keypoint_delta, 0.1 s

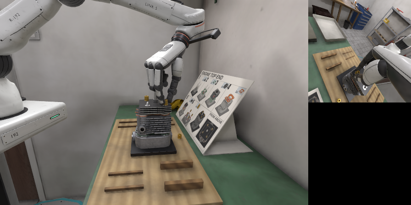R 39 139 534, 0 100 0, -81 0 -59, 1, tips 19 49 177, 23 83 179, 9 62 95, -13 57 85, -30 58 76. Base. Camera 1144, 0 28 96, 100 1 0

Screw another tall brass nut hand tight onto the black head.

R500500501498500508501500491t500495499i498505499m500500502r500500502l500499502
